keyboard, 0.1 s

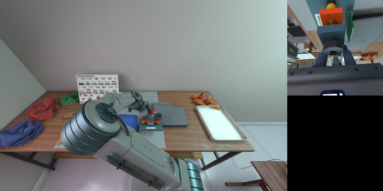R 60 576 409, 58 82 0, 1 0 100, 36. Base. Head 0 42. Camera 1554, 0 67 74, 100 0 0

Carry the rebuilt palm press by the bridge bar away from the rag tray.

> x35 B 2 0 0.0
